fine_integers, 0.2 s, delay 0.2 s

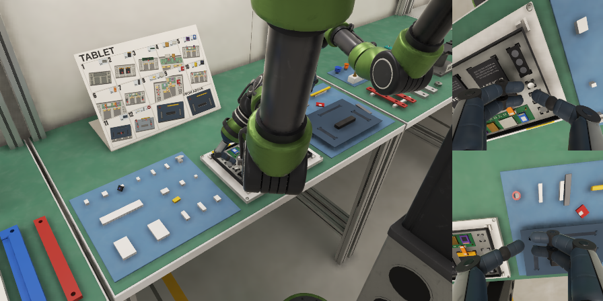R 504 -310 103, 0 0 -100, 0 -100 0, 8, tips 0 -13 129, 12 12 131, -12 12 131. L 412 16 37, -2 -3 -100, 50 87 -4, 10, tips 0 14 129, 12 -13 130, -12 -13 130. Base. Camera -180 516 722, 61 -47 -64, -60 -80 2
50418,-31031,10253,31387,-24,19,844,0,-1325,12944,1152,1245,13090,-1151,1214,13098,41164,1625,3652,-8067,-30220,539,1033,0,1427,12925,1152,-1337,13035,-1151,-1294,13025,0,0,0

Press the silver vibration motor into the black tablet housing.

50418,-31010,10254,31378,-24,17,816,0,-1272,12936,1151,1256,13083,-1152,1169,13082,40529,1303,3107,-7971,-29829,2319,479,0,1085,12701,1152,-1135,12929,-1152,-1090,12919,-15,-2,-2
